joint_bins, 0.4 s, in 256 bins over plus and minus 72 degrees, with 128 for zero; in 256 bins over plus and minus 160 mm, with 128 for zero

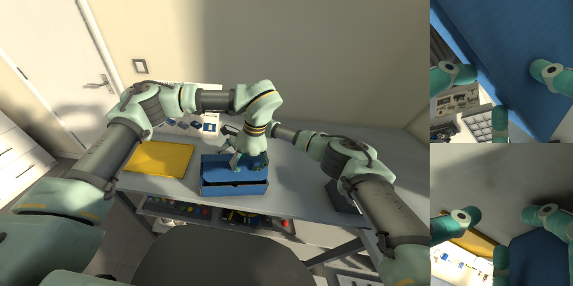R joints 81 14 -96 61 -78 61 9, 604 58 886, 0 63 -78, -99 -12 -10, 44, tips 0 -30 147, 26 15 146, -26 15 147. L joints 97 8 -87 97 -122 114 63, 443 -38 1014, 1 1 -100, 98 19 1, 53, tips 0 39 145, 28 -18 144, -27 -18 144. Torso joints 365. Base. Head 9 42. Camera 109 13 1406, 73 12 -67, 16 -99 0

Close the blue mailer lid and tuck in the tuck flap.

128 128 128 128 128 128 128 80 128 128 128 128 128 128 128 128 128 130 127 123 140 115 126 141 75 128 133 130 138 122 134 118 122 134 128 128 128 128 128 128
